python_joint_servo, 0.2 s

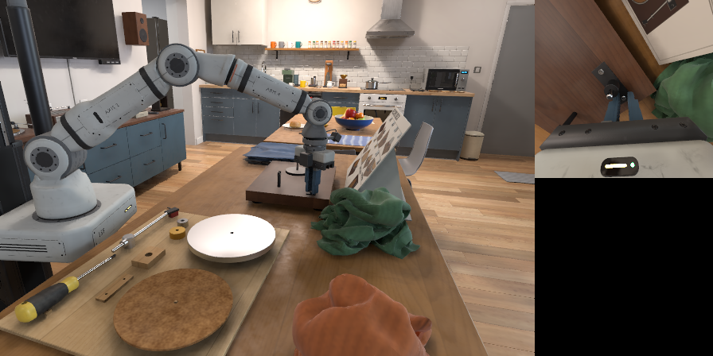R joints -8 51 63 0 66 -37, 741 99 62, 0 0 -100, 71 -70 0, 13. Torso joints 405. Base. Camera 649 -790 401, -4 94 -33, 100 5 2
arm.servo_j([-0.144, 0.885, 1.097, 0.002, 1.158, -0.647])
arm.gripper.move(0.013)
torso.move(0.405)
base.move(0.000, 0.000, 0.000)

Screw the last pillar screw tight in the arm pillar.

arm.servo_j([-0.144, 0.887, 1.094, 0.002, 1.160, -1.114])
